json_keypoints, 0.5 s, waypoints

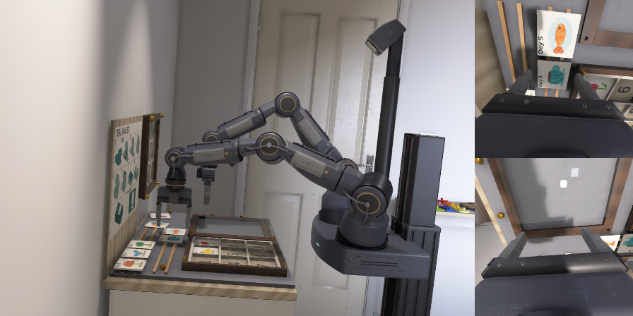R 565 -197 958, 0 0 -100, -1 100 0, 110. L 667 38 911, 0 1 -100, -100 -1 0, 85. Base. Camera 521 1636 1332, -3 -99 -11, -100 2 8
{"right": {"points": [565.7, -197.4, 1077.6, 566.1, -262.2, 957.5, 564.8, -132.2, 957.8]}, "left": {"points": [667.1, 36.7, 1030.8, 614.4, 37.1, 910.9, 719.0, 37.9, 910.6]}, "base": [0.0, 0.0, 0.000]}

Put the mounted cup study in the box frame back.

{"right": {"points": [565.7, -197.2, 1077.8, 566.1, -262.0, 957.7, 564.7, -132.0, 958.0]}, "left": {"points": [668.7, 35.3, 993.4, 616.2, 34.6, 873.6, 720.7, 35.3, 873.3]}, "base": [-0.1, 0.0, 0.000]}
